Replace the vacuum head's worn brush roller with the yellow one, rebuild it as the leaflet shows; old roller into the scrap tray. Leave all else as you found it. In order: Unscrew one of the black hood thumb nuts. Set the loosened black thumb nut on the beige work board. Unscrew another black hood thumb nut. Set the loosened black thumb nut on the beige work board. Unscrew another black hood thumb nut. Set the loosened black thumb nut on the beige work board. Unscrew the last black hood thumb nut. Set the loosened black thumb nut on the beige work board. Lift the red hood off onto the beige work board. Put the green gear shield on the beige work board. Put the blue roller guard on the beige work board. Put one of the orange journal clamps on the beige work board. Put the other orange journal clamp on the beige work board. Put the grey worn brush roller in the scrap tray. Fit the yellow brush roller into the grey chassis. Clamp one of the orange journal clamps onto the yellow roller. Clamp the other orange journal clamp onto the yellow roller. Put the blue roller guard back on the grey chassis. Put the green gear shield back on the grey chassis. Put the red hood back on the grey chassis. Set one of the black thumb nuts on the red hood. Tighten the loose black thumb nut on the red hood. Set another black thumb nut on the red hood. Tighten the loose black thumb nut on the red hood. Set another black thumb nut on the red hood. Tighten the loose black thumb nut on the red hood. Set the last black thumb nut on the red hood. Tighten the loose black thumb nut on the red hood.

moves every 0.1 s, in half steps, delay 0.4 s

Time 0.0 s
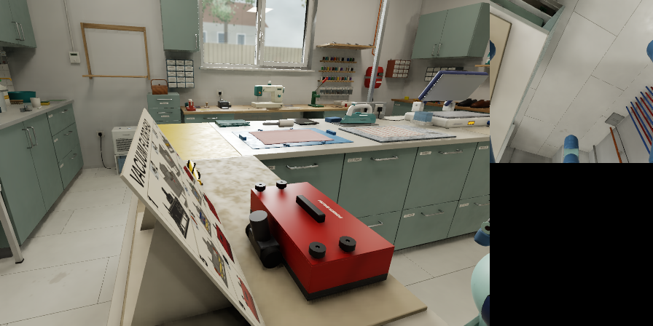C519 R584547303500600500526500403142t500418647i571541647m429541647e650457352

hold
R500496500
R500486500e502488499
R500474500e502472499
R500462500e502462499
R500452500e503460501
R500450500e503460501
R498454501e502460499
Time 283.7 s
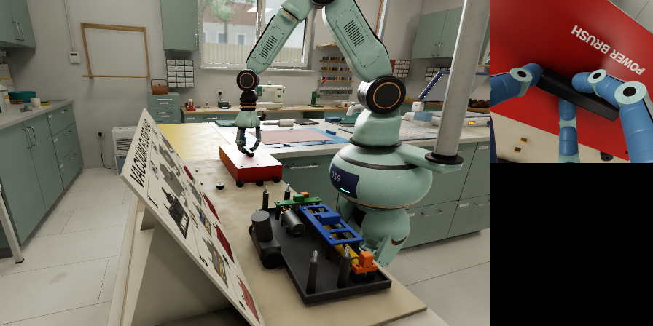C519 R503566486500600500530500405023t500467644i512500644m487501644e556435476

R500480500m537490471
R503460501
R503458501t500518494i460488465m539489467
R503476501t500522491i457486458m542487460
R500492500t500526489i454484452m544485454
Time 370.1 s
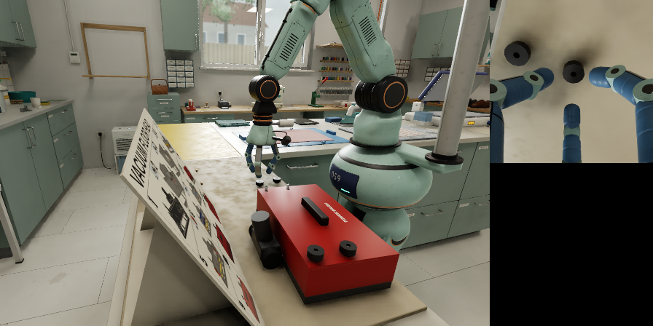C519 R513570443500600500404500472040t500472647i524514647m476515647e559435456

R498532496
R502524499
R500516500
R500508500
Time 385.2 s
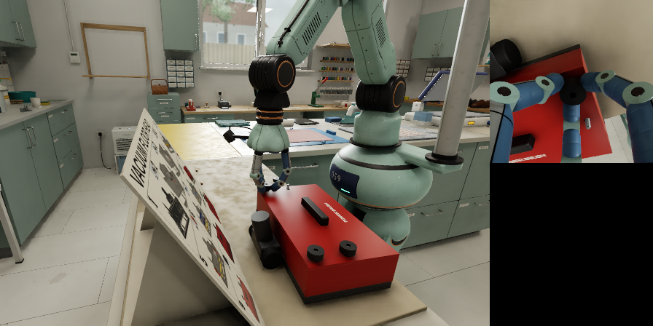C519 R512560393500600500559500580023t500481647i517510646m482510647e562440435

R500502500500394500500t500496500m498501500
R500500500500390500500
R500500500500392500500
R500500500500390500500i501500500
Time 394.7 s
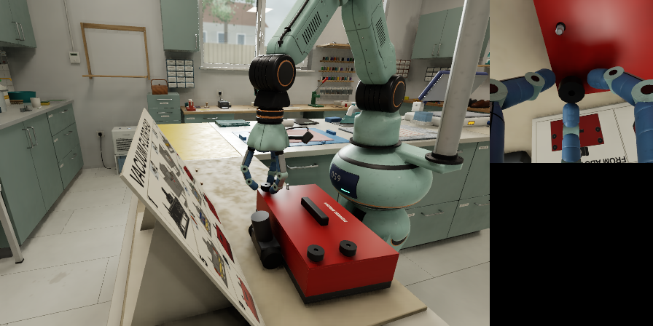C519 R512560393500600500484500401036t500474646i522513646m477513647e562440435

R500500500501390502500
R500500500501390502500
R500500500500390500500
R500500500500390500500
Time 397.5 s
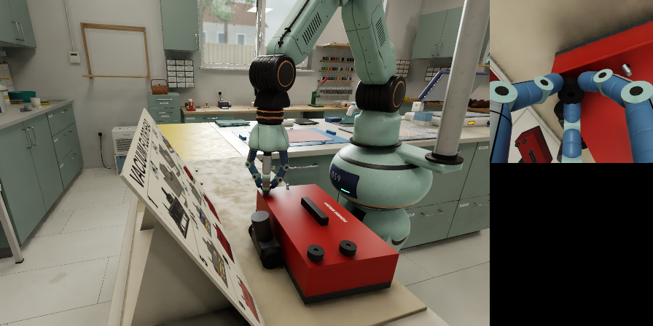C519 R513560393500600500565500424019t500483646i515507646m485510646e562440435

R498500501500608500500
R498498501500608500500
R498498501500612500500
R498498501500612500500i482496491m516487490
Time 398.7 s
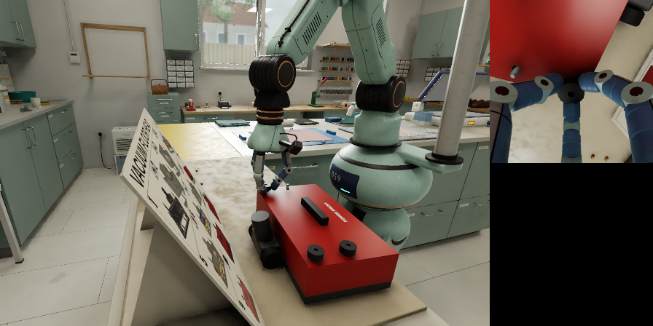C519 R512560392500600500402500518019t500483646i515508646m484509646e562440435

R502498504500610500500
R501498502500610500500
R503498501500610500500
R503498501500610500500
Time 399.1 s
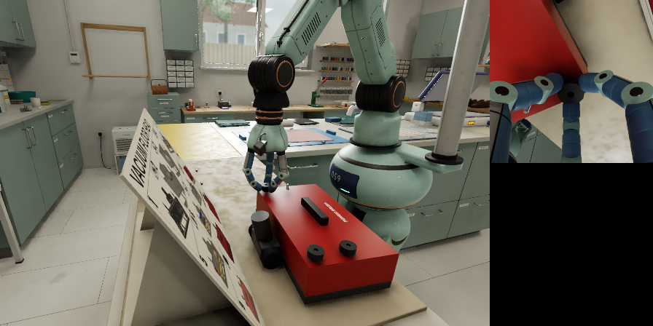C519 R512560393500600500456500590019t500483646i515508646m484509646e562440435

R503498501500600500500
R503498501500562500500
R502498499502522499500
R502498499502504499500
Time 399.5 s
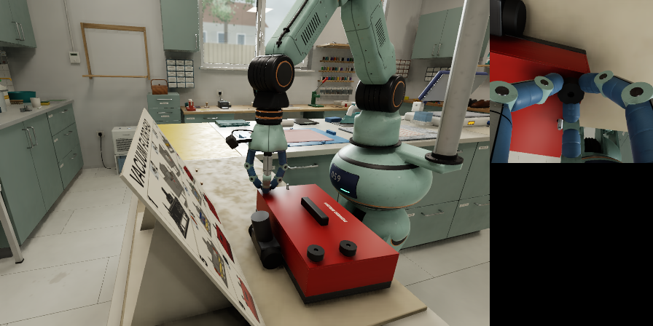C519 R512560393500600500526500597019t500483646i514508646m484509646e562440435

hold
hold
Rt500508496i488496494m513491493
R502498499500496500500t500503499i495499498m504497498
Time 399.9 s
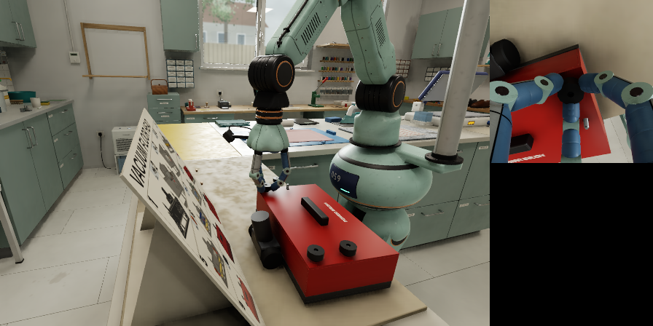C519 R512560393500600500560500580019t500483646i514509646m484509646e562440435

R502498499500494500500t500499500i501501500m499500500
R502498499500488500500t500497500i503502500m497501500
R502498499500452500500t500495500i504503500m496502500
R502500499500412500500t500493500i506504500m495503500
R500500500500396500500t500495500
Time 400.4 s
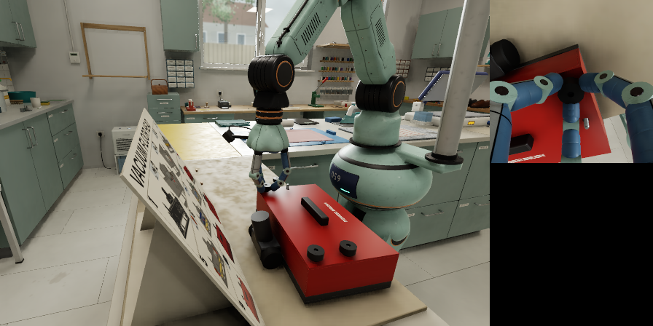C519 R512560393500600500559500581021t500482646i515509646m483509647e562440435

R500500500500392500500m498502500
R500500500500392500500
R500500500500390500500
R500500500500392500500
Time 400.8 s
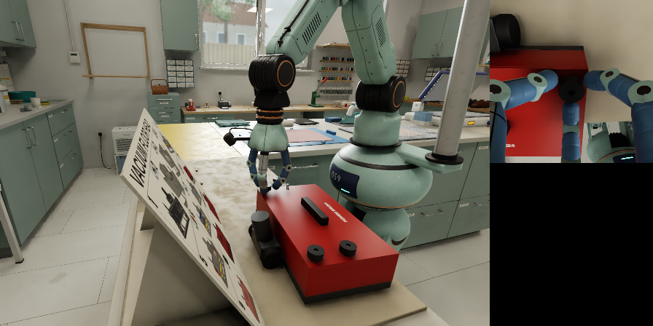C519 R512560393500600500500500600035t500474646i522513646m478512647e562440435

R500500500500392500500
R500500500499394498500
R500500500499394498500
R498500501500392500500
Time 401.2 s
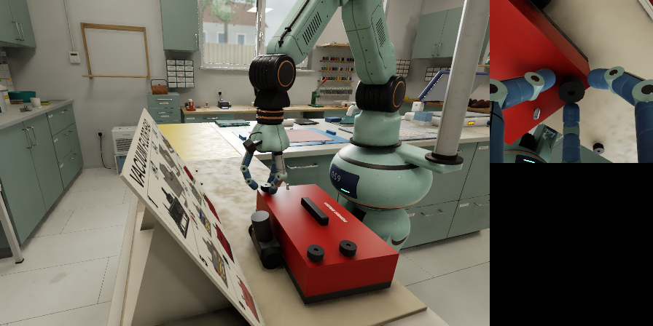C519 R512560393500600500427500568036t500474646i522513646m478513647e562440435

R500500500500394500500
R500500500500394500500
R500500500500394500500
R500500500500390500500
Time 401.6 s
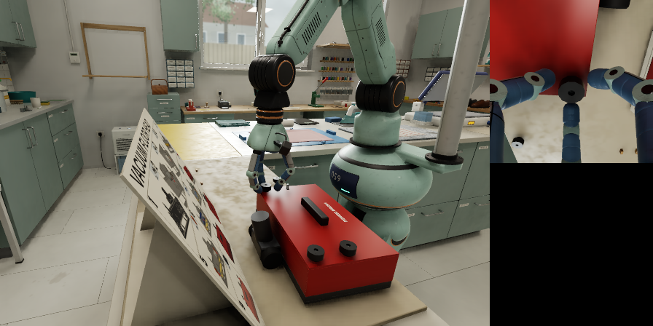C519 R512560393500600500400500494036t500474646i522513646m478513647e562440435

R500500500500390500500
R500500500500392500500
R500500500500400500500
R500500500500436500500
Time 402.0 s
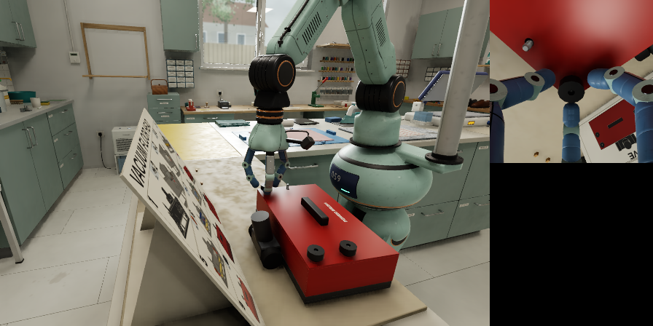C519 R512560393500600500435500424036t500474646i522513646m478513647e562440435

hold
hold
R500500500500500500500
hold
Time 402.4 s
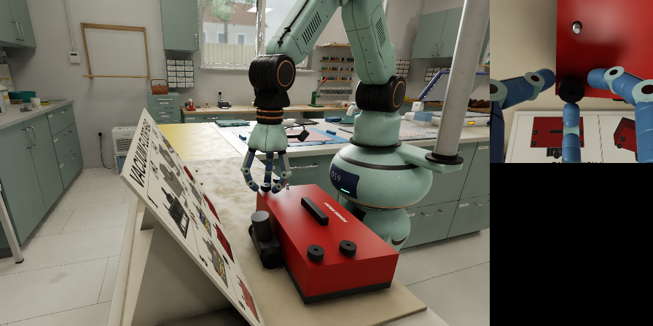C519 R512560393500600500486500401036t500474646i522513646m478513647e562440435

hold
Rt500504501i497498501m505497500
hold
Rt500504500i496497500m505497500
Rt500506500i495497500m505497500
Rt500506500i495497500m505497500
Rt500505500i495497500m501500500
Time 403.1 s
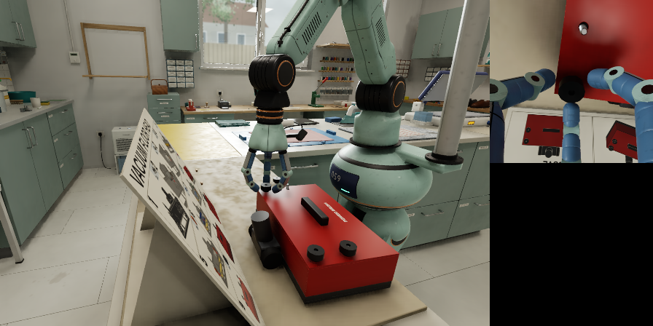C519 R512560393500600500487500401031t500477647i521512647m481511647e562440435

Rt500502499i497498499m503498498
Rt500504497i494497496m507496496
R500502500500506500500t500504498i495497497m507496497
R500500500500542500500m506496498
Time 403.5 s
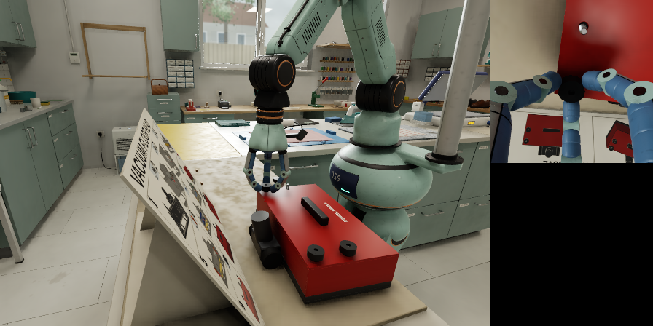C519 R512560393500600500487500401022t500482647i517510648m483510648e562440435

R500500500500578500500i496498498
R500500500500596500500m505496498
R500500500500600500500
R502500499500602500500t500504498i495498498
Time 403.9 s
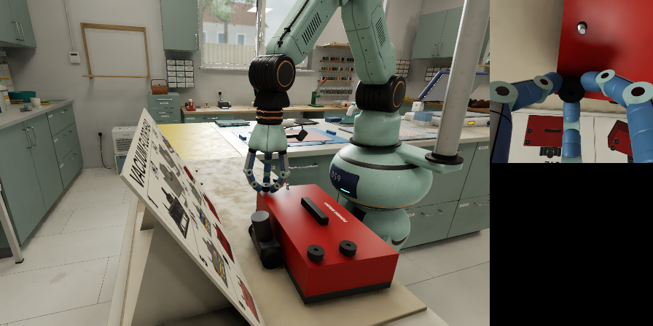C519 R512560393500600500467500406021t500482647i517509647m484510647e562440435

R502500499500600500500i494498498m505495497
R500500500500600500500
R500500500500602500500
R500500500500600500500
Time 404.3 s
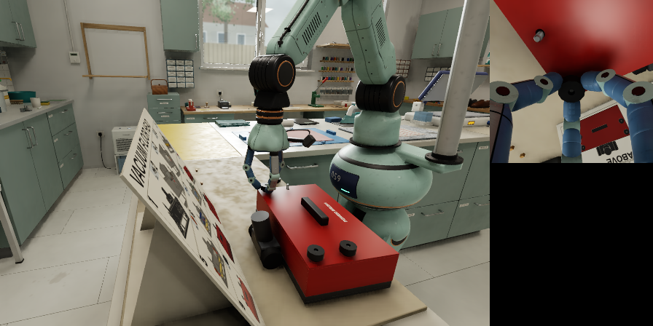C519 R512560393500600500412500452021t500482647i517509647m484510647e562440435

R500500500500600500500
R502500499500600500500
R502500499500598500500
R500500500500598500500
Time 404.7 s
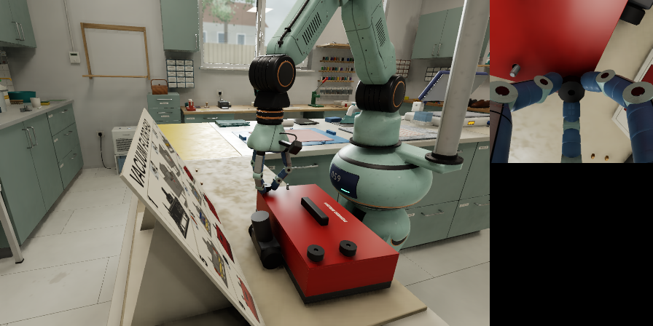C519 R512560393500600500403500526021t500482647i516509647m484509647e562440435

R500498500500600500500
R500498500500600500500
R500500500500600500500
R499500498501600502500
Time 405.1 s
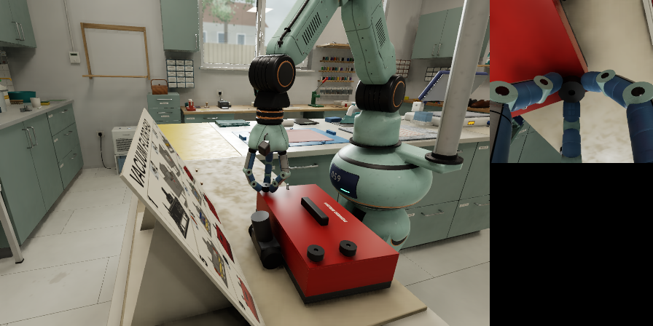C519 R512560393500600500438500579021t500482646i516510647m484509647e562440435

R499500498501592502500
R497500499500560500500
hold
R498500501500504500500i494499498m504493498
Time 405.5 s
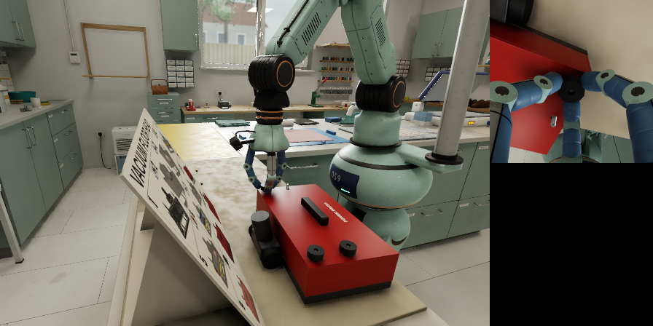C519 R513560393500600500517500599021t500482646i517509647m485510647e562440435

hold
hold
Rt500503499i496500499m504496498
Rt500501499i499500499m502499499
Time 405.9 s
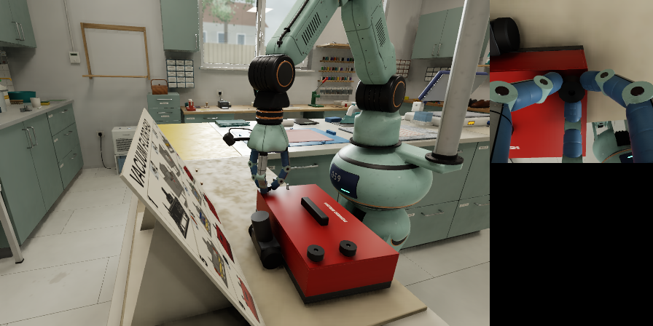C519 R512560393500600500534500594021t500482646i517509647m484510647e562440435

Rt500499500i501500500m499502500
Rt500497500i503502500m498503500
Rt500495500i504503500m496503500
Rt500491500i507505500m492506499
Rt500494500m494504499
Rm496502500
Ri501501500m499500500
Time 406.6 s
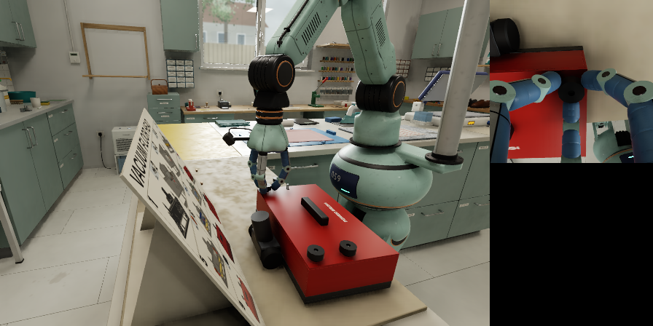C519 R512560393500600500534500594028t500478647i519510647m481511647e562440435

R500498500
R501494502
R501476502
R501460508500494500500
R510460542500460500500
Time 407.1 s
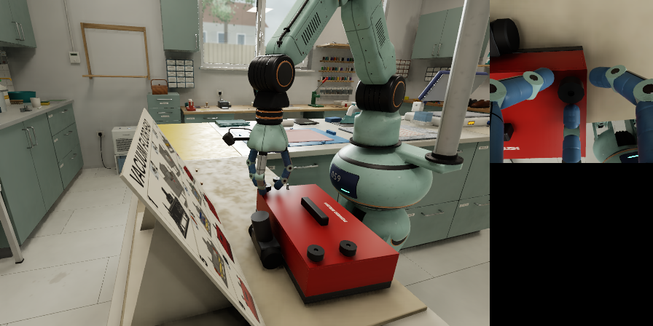C519 R512560393500600500534500594040t500472647i524514647m475514647e562440435

R519474579500424500500
R525494598500408500500
R526512600500406500500
R527522602500404500500
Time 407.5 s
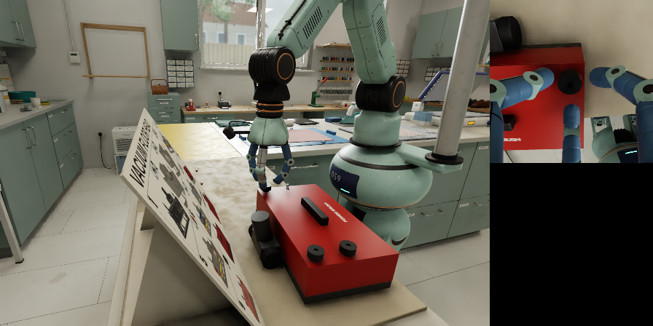C519 R513553396500600500522500597040t500472647i524514647m476514647e566436439

R526526600502406499500
R526532600502404499500
R524538594502404499500
R523546593502404499500
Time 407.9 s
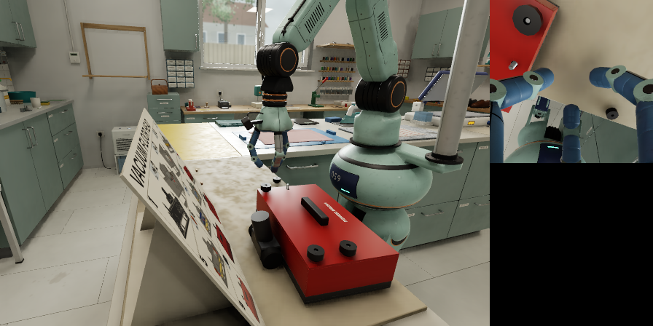C519 R519554418500600499454501589040t500472647i524514647m476514647e571429450

R523550588502404499500
R519542568500404500500
R513530545501410502500
R506520524503442501500
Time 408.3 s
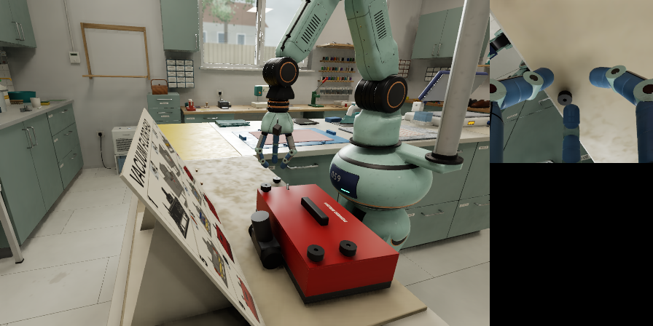C519 R523561436500600500411500546040t500472647i524514647m476514647e570428456

R502510510
R500502504
R501500502500500500500
hold
